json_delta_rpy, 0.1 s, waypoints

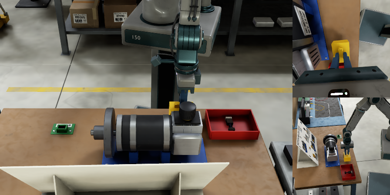R 468 181 91, 0 0 -100, -96 -28 0, 13. Camera 1317 315 741, -77 -23 -60, -29 96 0

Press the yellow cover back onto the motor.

{"arm": {"position": {"x": 0.6, "y": -1.9, "z": 20.0}, "rotation": {"roll": 0.1, "pitch": -0.1, "yaw": -0.9}, "grip": 0.00}}
